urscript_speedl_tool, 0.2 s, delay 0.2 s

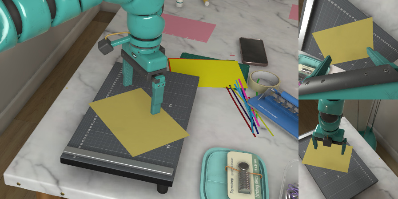R 19 569 812, 0 100 1, -53 -1 85, 110. Camera 1428, 4 58 81, 100 -7 0

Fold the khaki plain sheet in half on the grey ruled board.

speedl(in_tool([0.004, -0.002, 0.000, 0.00, 0.00, 0.00]), a=5)
rq_move(0)
